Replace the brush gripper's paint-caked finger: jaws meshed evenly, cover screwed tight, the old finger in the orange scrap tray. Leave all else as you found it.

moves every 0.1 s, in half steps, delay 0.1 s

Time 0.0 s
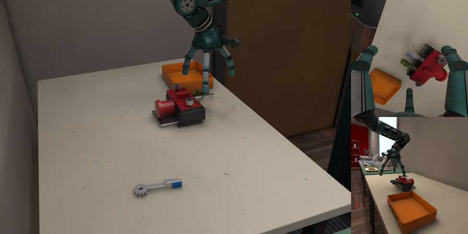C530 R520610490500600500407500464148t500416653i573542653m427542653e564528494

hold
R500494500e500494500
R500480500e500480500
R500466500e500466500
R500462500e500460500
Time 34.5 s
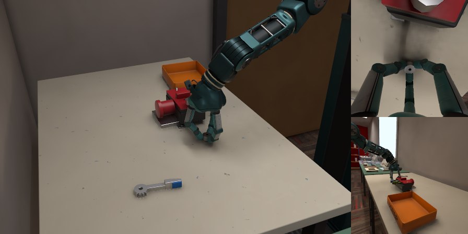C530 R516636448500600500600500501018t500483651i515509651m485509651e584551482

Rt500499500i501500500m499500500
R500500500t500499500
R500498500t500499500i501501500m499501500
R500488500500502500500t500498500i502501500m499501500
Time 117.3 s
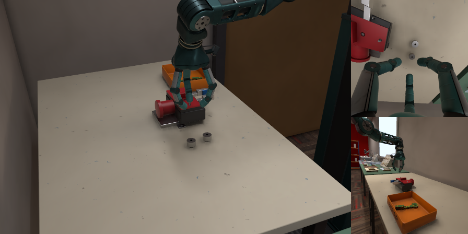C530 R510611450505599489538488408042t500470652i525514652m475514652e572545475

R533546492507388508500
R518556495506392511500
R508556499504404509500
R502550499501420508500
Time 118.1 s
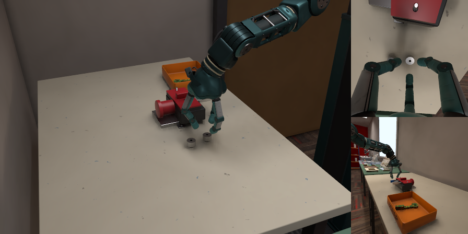C530 R516628448500600501600500501042t500470652i525514652m475514652e586553484

R501500502498500501500
hold
R500500500
R499502498m501499500
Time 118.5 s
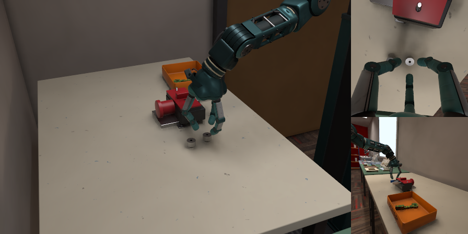C530 R516628449500600500600500501042t500470652i525514652m475514652e587553484

R500508500t500501500m501500500
R501518502
R501528502m499500500
R501534502
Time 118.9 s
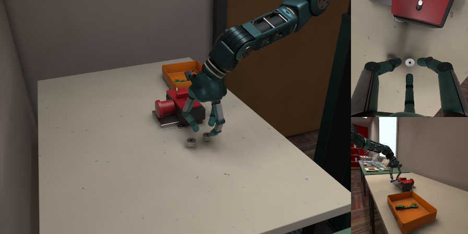C530 R516631449500600500600500501041t500471652i525514652m476514652e586552484

R501530502
R501520502
R500508500
hold
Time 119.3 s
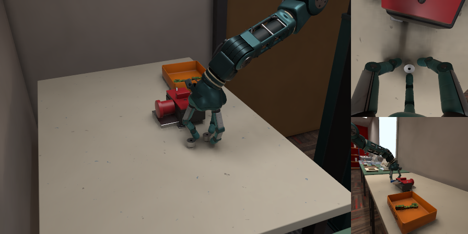C530 R517636449500600500600500501041t500471652i525514652m475514652e584552483

hold
R500500500500498500500t500505500i496498500m505497500
Rt500511500i491495500m510494500
Rt500505498i493496498m507496497
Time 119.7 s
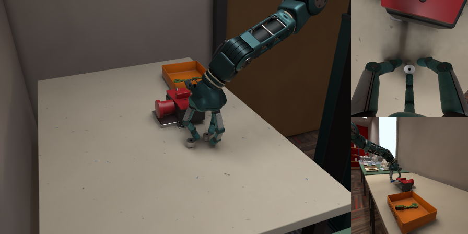C530 R516636449500600500600500502033t500476652i522513652m479512653e584552483

Rt500520491i475486487m525486486
Rt500503500i498499500m502499500
R500498500t500501500i498499500m502499500
R500490500t500517490i477487485m522487485
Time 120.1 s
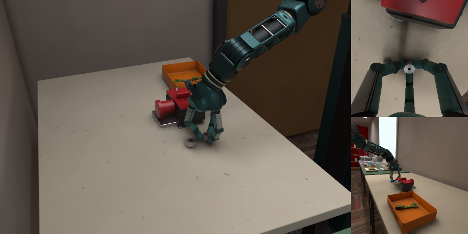C530 R516636449500600500600500502022t500481652i517510651m484509651e584552483

R500476500500502500500t500533476i460477462m540477462
R500448500500504500500t500538471i457475453m543475453
R500422500500508500500t500536472
R498410507500510500500m542476455
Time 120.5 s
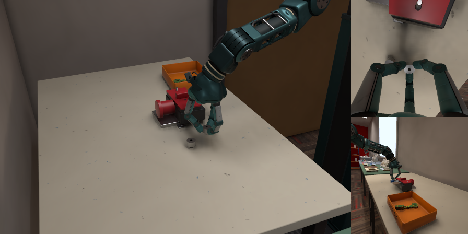C530 R516626449500600500600500498017t500483650i515508650m486508649e588553485

R494414517502512499500i458476455
R482440543501512497500
R471468569499512498500
R465490588500512500500
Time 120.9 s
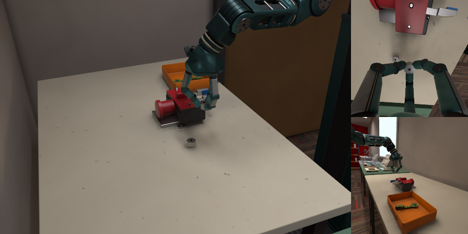C530 R513613457500600500599500490017t500483649i515508650m486508649e588554488

R463498595500512500500
R462502596502512499500
R462502596502512499500
R463502595501512502500
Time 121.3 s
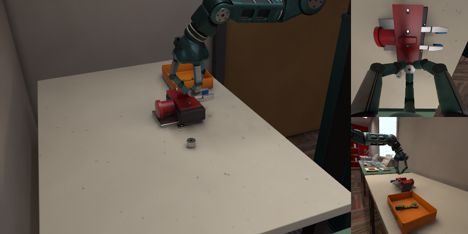C530 R505613478501600500598499481017t500483649i515508650m486508649e585553492

R463500593501512502500
R466504586502510499500
R470506573502508499500
R482506548501506502500
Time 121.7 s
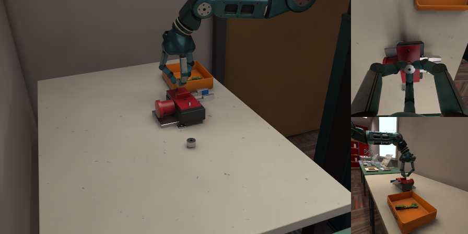C530 R498614496501600500596499474017t500483649i515508650m486508649e580552496

R491506523
hold
hold
hold
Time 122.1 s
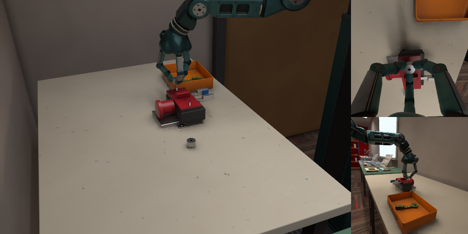C530 R496614498500600500596500473017t500483649i515508650m486508649e579552497

R500500500
hold
R500504500
R500508500
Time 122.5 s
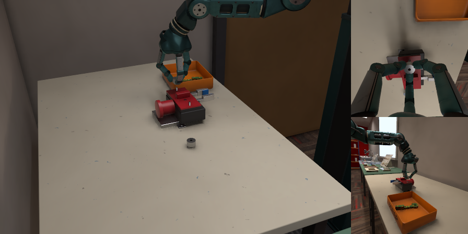C530 R496615499500600500596500473017t500483649i515508650m486508649e579552497

R500512500
R500514500
R500516500
R500516500
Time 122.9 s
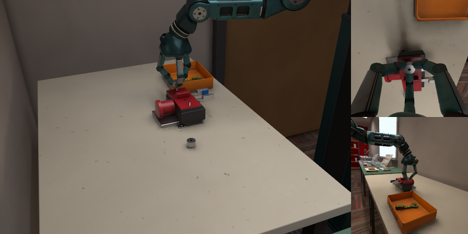C530 R496618498500600500596500473017t500483649i515508650m486508649e579552497

R500512500
R500508500500506500500
R500504500500540500500
R500500500500576500500
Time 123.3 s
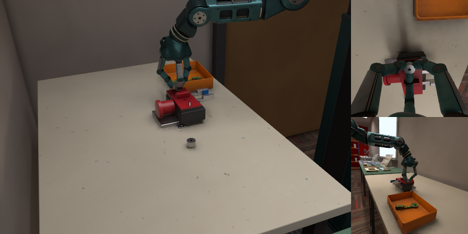C530 R496620499500600500592500462017t500483649i515508649m486508649e578551497

R500500500497598497500
R500500500493606492500t500535474i457476455m543476454
R501500502488612492500
R501500502485612493500
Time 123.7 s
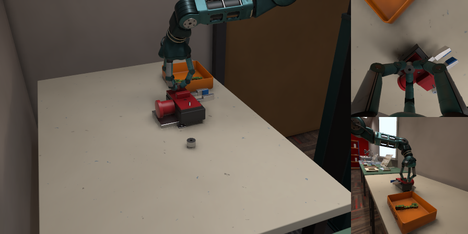C530 R496620499502600494541494409017t500484649i515508649m486508650e566546494

R501500502483612496500
R503500501483612500500
R503500501488612502500
R502500499494610500500t500534475i457476454m543476452
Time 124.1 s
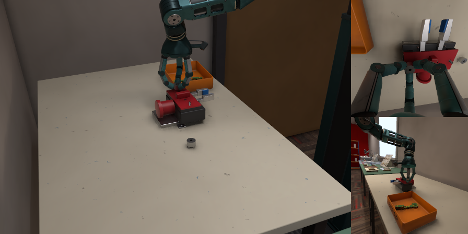C530 R496620499493599485462483409017t500484649i515509650m485508650e557539495

R501500497497610499500
R501500497498610501500
R501498497498610501500
R500498496498612501500t500533476i456476454m544476452
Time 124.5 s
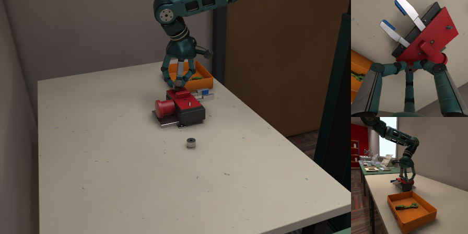C530 R497620499484599495408483465017t500484648i515509650m485508650e551535497

R499498496498612501500i456476453m544476451
R499498496499610503500i456476453m544476451
R499498496499610503500i456477453m544476451
R497498497499612503500i456477453m544476451
